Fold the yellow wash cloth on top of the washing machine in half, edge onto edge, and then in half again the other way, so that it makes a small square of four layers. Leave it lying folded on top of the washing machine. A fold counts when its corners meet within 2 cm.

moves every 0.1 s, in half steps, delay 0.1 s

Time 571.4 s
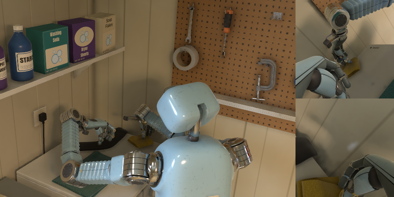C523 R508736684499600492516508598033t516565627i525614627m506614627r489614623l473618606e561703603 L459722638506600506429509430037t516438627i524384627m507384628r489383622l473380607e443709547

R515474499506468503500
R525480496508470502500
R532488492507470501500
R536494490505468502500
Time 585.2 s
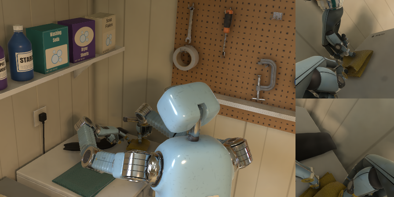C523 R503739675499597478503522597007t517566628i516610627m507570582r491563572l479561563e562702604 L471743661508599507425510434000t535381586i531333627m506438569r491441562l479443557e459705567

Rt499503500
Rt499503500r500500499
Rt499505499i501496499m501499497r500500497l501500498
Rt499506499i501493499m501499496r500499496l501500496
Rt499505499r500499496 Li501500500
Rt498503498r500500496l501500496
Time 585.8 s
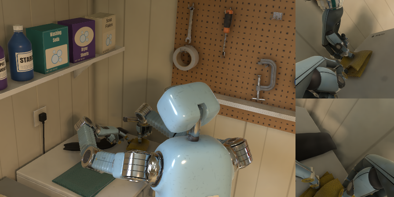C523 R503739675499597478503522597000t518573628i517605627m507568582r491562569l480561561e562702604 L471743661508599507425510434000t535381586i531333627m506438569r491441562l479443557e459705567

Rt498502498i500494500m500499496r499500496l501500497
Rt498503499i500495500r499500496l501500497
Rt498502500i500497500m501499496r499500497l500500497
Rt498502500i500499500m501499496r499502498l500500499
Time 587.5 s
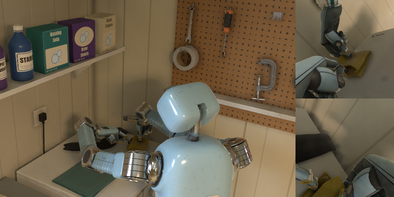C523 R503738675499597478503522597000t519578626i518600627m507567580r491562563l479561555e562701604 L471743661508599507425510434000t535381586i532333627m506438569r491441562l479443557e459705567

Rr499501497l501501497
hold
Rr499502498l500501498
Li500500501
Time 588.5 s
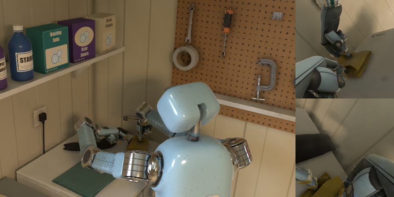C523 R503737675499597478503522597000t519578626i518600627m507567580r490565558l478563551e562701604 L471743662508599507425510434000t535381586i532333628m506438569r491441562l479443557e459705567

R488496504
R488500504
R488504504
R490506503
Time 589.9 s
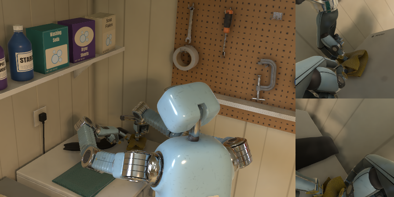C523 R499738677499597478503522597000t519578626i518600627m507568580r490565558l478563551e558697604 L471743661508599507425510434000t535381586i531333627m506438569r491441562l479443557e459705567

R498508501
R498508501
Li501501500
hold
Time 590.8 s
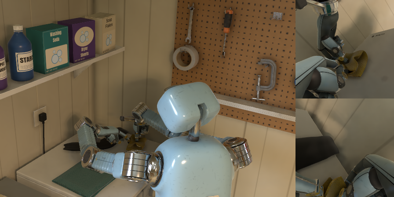C523 R499740678499597478503522597000t519578626i517601627m507567580r490564558l478562551e557697603 L471743661508599507425510434000t535381586i532334627m506438569r491441562l479443557e459705567

R502500508t498489501i499513500m500501502r500499508l501499506
R503498510t497489500i499510500
R502496508t498493498r500500503l501500502
R501494506t500499497r500500503l501500502
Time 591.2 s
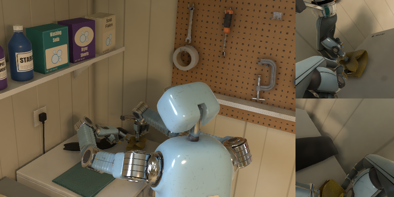C523 R499740680500597477503523597008t516567627i516614627m507568582r490563567l479561558e556695604 L471743661508599507425510434000t535381586i532333627m506438569r491441562l479443557e459705567

R502490504t500502500l501500502
R502484504t500496502r500500503l501500502 Li499501500
R501478502t500498500r500500503l501500502
R500474500t500503498l501500502
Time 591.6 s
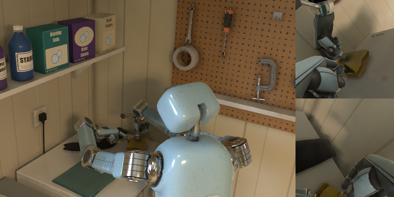C523 R499737681499597478503522597014t516562628i516614627m507570582r491563570l479561561e556693604 L471743661508599507425510434000t535381586i532333627m506438569r491441562l479443557e459705567

R500470500t499503499
R503472501t499502499
R503476501
R500486500
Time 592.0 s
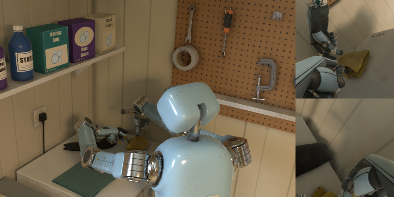C523 R499731681499597478503522597013t517563627i516614627m506570582r491563572l479561562e556691605 L471743661508599507425510434000t535381586i531333627m506438569r491441562l479443557e459705567

hold
hold
hold
L500494500i501500500
L499490498
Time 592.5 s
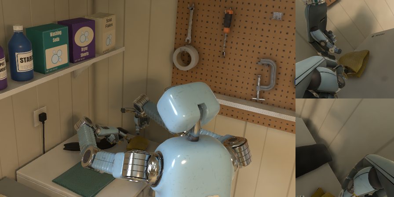C523 R499730681499597478503522597012t517564627i516614627m507570582r491563572l479561562e556690605 L471743661508599507425510434000t535381586i531333627m506438569r491441562l479443557e459705567

L496484500
L490482503
L482482505
L472484506
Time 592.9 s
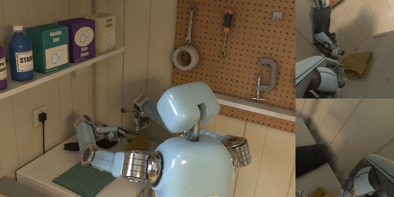C523 R499730681499597478503522597012t517564627i516614627m507570582r491563572l479561562e556690605 L469740662508599507425510434000t535381586i532333627m506438569r491441562l479443557e459703568

L464486508
Rt500499500 L464488508
L472492508
Rm500499500 L483496502e519432528
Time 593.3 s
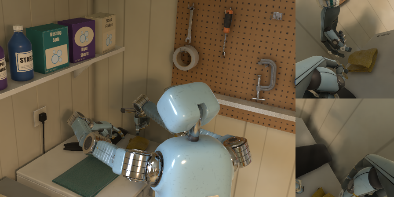C523 R499730681499597478503522597012t517564627i516614627m507570582r491563572l479561562e556690605 L462737664508599507425511434000t535381586i532333627m506438569r491441562l479443557e460692573

Le512464514
hold
hold
hold
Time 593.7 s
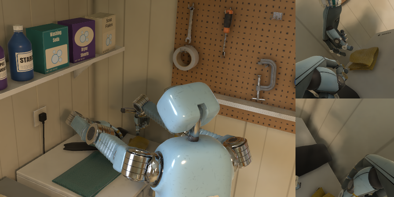C523 R499730681499597478503522597012t517563627i516614627m506569582r491563572l479561562e556690605 L460737664508599507425511434000t535381586i532333627m506438569r491441562l479443557e462683577

R494522485
R489542474
R491538478
R496520488
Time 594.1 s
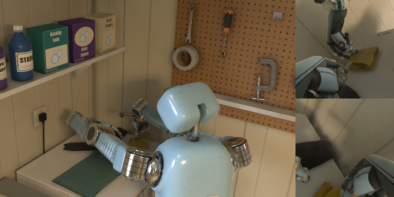C523 R498736678499597478504522597012t517563627i516614627m506569582r491563572l479561562e556694604 L460737664508599507425510434000t535381586i532333627m506438569r491441562l479443557e462683577

R499508494
Rt499501500
hold
hold
R504502507t499505499i500495500
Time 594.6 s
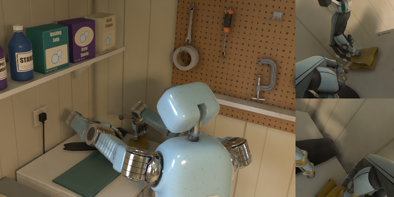C523 R497738677499597478503522597012t517563627i516614627m506569582r491563572l479561562e556696603 L460737664507599507425510434000t535381586i532333627m506438569r491441562l479443557e462683577

R507502514t499504499
R510502511t499504499i500495500
R509502504t499505502i500495501
R506504499t500505500i501495500
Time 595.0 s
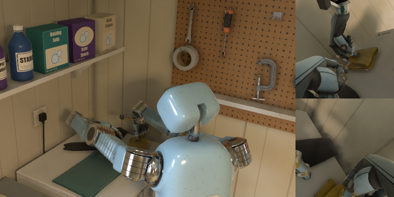C523 R499738679500597478503522597007t517566626i516610627m506569582r491563572l479561562e556696604 L460737664507599507425510434000t535381586i532333627m506438569r491441562l479443557e462683577

R502502495t500506499i501495500
R498500492i500495500
R495498491
R495498491i500495500
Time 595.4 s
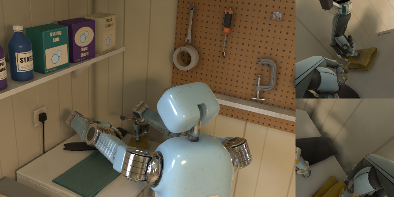C523 R499739678499597478503522597000t517571627i517606627m506569582r491563572l479561562e557697604 L460737664508599507425510434000t535381586i532333627m506438569r491441562l479443557e462683577

R496498493i501495500
R497498495i501495500
Rt499499502i501495500
R499498498t498497502i500494500
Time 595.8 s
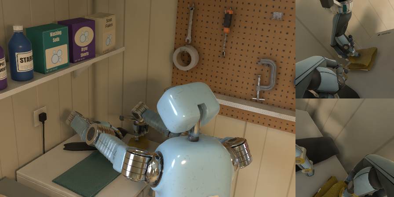C523 R498738677499597478503522597000t517572627i517603628m507569582r491563572l479561562e557697603 L460737664508599507425510434000t535381586i532333627m506438569r491441562l479443557e462683577

R499496498t499497501
Ri500494500
Ri501494500
hold
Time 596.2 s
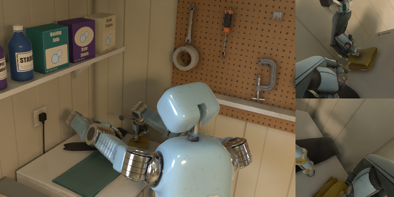C523 R498738677499597478503522597000t518571628i517599628m506567582r491563572l479561562e557697603 L460737664508599507425510434000t535381586i532333627m506438569r491441562l479443557e462683577

Ri500494499
Ri500494499
Rt499502500i500497499
Rt499505498i501495498m500501498r500500498l501500499
Rt499507497i501493498m501499496r500499496l501500496
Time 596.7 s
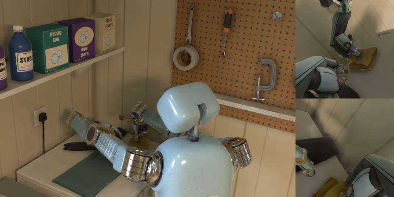C523 R498738677499597478503522597000t517569628i518594628m507568582r491563572l479561562e557697603 L460737664508599507425510434000t535381586i532333627m506438569r491441562l479443557e462683577

Ri501493498
Rt499507497i501491498m501499496r500500496l501500496
Rm500499496r500500496l501500497
R500498500m500499496l501500497
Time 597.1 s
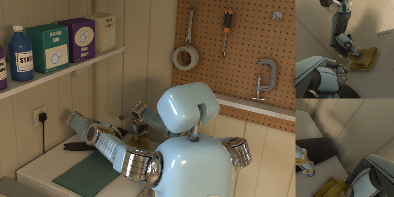C523 R498738677499597478503522597000t517572627i518593627m507567580r491562567l480561558e557697603 L460737664507599507425510434000t535381586i532333627m506438569r491441562l479443557e462683577

R496496502m500499496r499500496l500500497
R494494501m500499496r499500496l500500497
R491494500m500499496r499500496l500500497
R492498502m500499496r500500497l500501497
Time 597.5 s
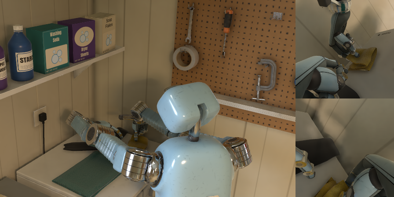C523 R497737677499597478503522597000t517572627i518592627m507567578r491562563l479561554e556696603 L460737664507599507425510434000t535381586i532333627m506438569r491441562l479443557e462683577

R492500502m500499496r500501497
Rm500499496l500501498
Rm500499496r499502499
Rm500499496r499502499
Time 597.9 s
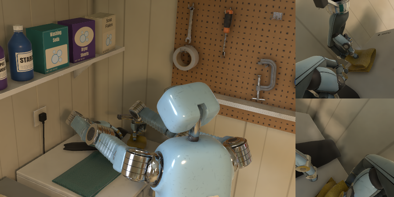C523 R495737677499597478503522597000t517572627i518592627m507567574r491562559l478562552e554694603 L460737664507599507425510434000t535381586i532333627m506438569r491441562l479443557e462684577

Rm500500496
Rm500500496r500502499
Rm500500496
Rm500500497 L509502504e508492502
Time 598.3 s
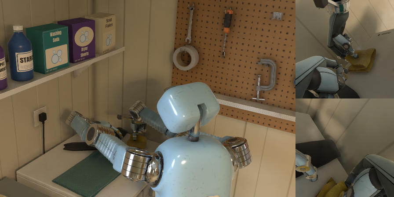C523 R495737677499597478503522597000t517572627i518592628m507567570r490564558l478562551e554694603 L460737664508599507425510434000t535381586i532333627m506438569r491441562l479443557e462684577

Rm500501497 L513506507e512490505
Le508496502
L503500501e504498498
Le504498498
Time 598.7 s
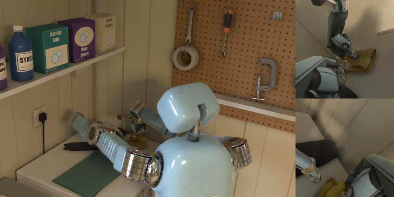C523 R496737677499597478504522597000t517572627i518592628m507569567r491565558l478562551e554695603 L462738665507599507425510434000t535381586i532333627m506438569r491441562l479443557e464683578

hold
R500500500
hold
hold
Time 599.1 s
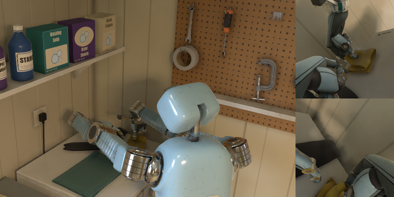C523 R495737677499597478503522597000t517572627i518592628m507569567r491565558l478562551e554694603 L462738665507599507425510434000t535381586i532333627m506438569r491441562l479443557e464683578

L501502506500496500500e492530484
L509508509500492500500e477578460
L526512502500490500500e476600450
L538514503502488499500e490584460
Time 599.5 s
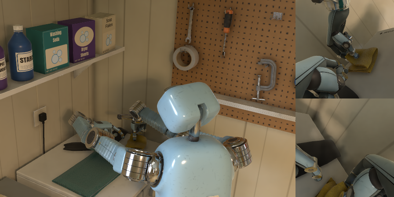C523 R495737677499597478503522597000t517572627i518592628m507569567r491565558l478562551e554694603 L463739666507600507427510432000t535381586i532333627m506438569r491441562l479443557e461691574

L537514510502488499500
L532514513
L523512508
L511504503502500499500
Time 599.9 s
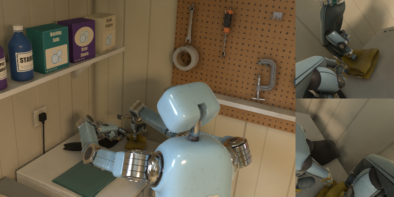C523 R495737677499597478503522597000t517572627i518592628m507569567r491565558l478562551e554694603 L470742668506600507433510427000t535381586i532333627m506438569r491441562l479443557e461703569

Li499500500
L500500500
hold
hold
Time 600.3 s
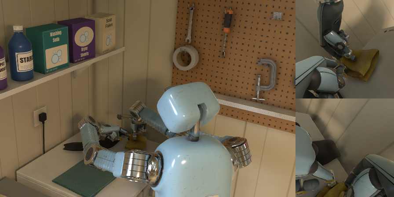C523 R495737677499597478503522597000t517572627i518592628m507569567r491565558l478562551e554694603 L472743668507599508433511427000t535381586i532333627m506438569r491441562l479443557e462704569

L502500499
L504504498
L504506498
R498500501 L502504499i501500500
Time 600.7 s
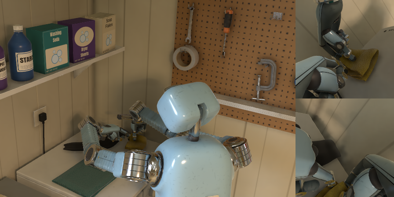C523 R495737677499597478503522597000t517572627i518592628m507569567r491565558l478562551e554694603 L472743668507599508433511427000t535381586i531333627m506438569r491441562l479443557e462704569

R494498506 L502502499
R491498509
R489500510
R489500510
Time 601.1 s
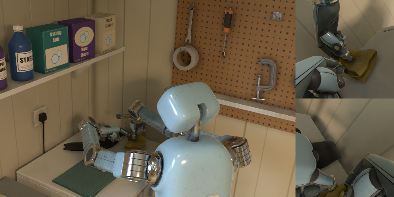C523 R494737679500597477503523597000t517572627i518592628m507569567r491565558l478562551e551691602 L472744668507599508433511427000t535381586i531333627m506438569r491441562l479443557e462704569

R492498506 Li501500501
R495498503
R497498504
hold
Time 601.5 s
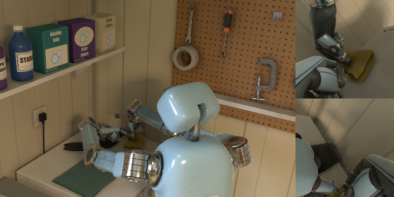C523 R492737680500597477503523597000t516572627i518592628m507569567r491565558l478562551e547686601 L472744668507599508433511427000t535381586i531333627m506438569r491441562l479443557e462704569

Li501501500
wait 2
L497496499
L493490499
L485482492
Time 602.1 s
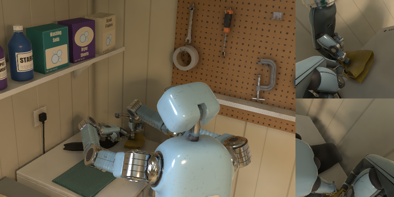C523 R492737680500597478503522597000t516572627i518593628m507569567r491565558l478562551e547685601 L472744668507599508433511427000t535381586i532333627m506438569r491441562l479443557e462704569

L475478486i501501500
Rt500507498 L465480478
L460482471
L463486472i499499500
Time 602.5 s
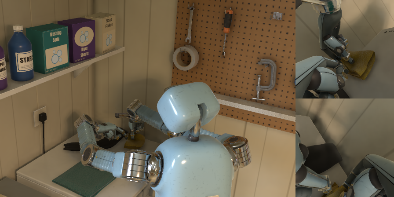C523 R492737680499597478503522597000t516572627i518593628m507569567r491565558l478562551e547685601 L466740665507599508433511427000t535381586i533334627m506438569r491441562l479443557e459703567

L471488479
Ri501491497 L485494488
hold
hold
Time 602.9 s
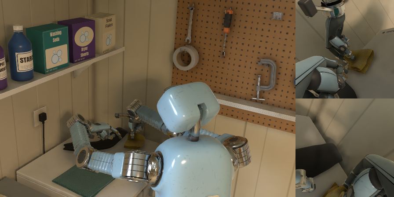C523 R492737680499597478503522597000t516572627i518593628m507569567r491565558l478562551e547685601 L460737661507599508433511427000t535381586i532333627m506438569r491441562l479443557e455703564

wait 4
L502498499
hold
L502500499
hold
Ri501492498
R501500502503500501500t500504500i500499499m500500502r499500502l501500502
